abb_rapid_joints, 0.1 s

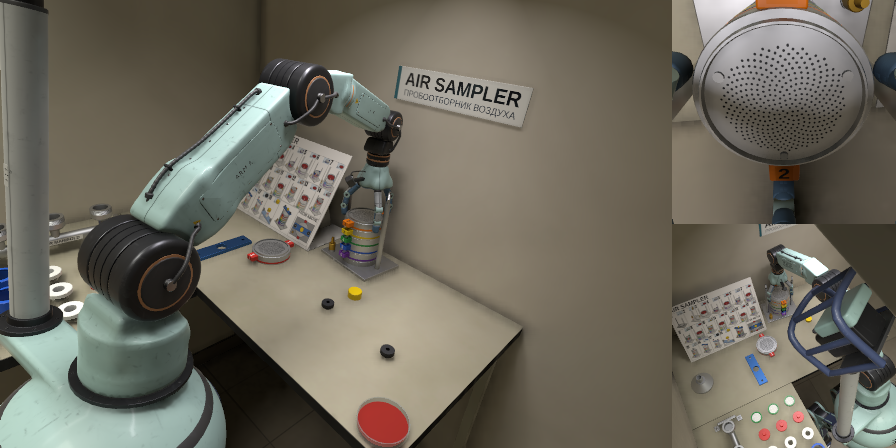R joints 2 39 62 1 68 -46, 607 -16 138, 0 0 -100, 72 69 0, 124, tips 0 -71 147, 60 35 147, -61 35 147. Torso joints 202. Base. Camera -297 -462 586, 77 47 -43, 56 -82 10
MoveAbsJ [1.6,38.9,62.3,0.5,68.2,-45.6], vmax, fine, tool0;
g_MoveTo 124.2;
Set_thumb [0.0,-70.8,147.1];
Set_index [60.5,34.5,146.6];
Set_middle [-60.7,34.7,146.9];
Set_torso [201.5];
Set_base [0.0,0.0,0.0];

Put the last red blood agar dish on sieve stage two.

MoveAbsJ [1.6,38.7,62.0,0.5,68.7,-45.6], vmax, fine, tool0;
Set_thumb [0.0,-69.8,147.1];
Set_index [60.2,34.4,146.4];
Set_middle [-60.5,34.3,146.6];
Set_base [0.0,-0.1,0.0];
